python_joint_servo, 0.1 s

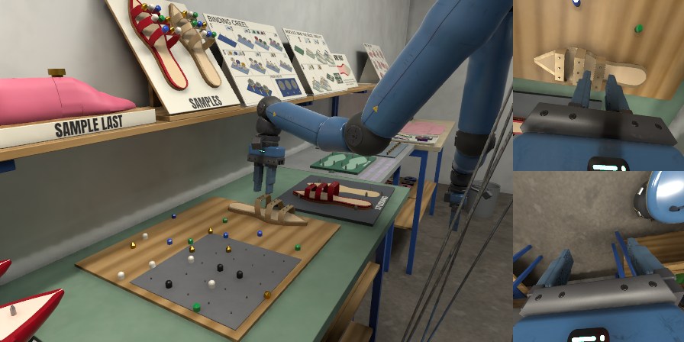R joints 86 0 70 0 -70 -86, 101 -538 680, 0 0 -100, 0 100 0, 94. L joints -20 29 72 -9 -104 -72, 574 73 911, 0 17 -99, 100 1 0, 28. Torso joints 745. Base. Camera 82 894 1243, 51 -81 -28, -85 -53 0
right.servo_j([1.504, 0.002, 1.221, 0.000, -1.223, -1.504])
right.gripper.move(0.094)
left.servo_j([-0.350, 0.503, 1.254, -0.165, -1.815, -1.251])
left.gripper.move(0.028)
torso.move(0.745)
base.move(0.000, 0.000, 0.000)

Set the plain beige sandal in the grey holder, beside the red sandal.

left.servo_j([-0.347, 0.500, 1.236, -0.165, -1.794, -1.250])
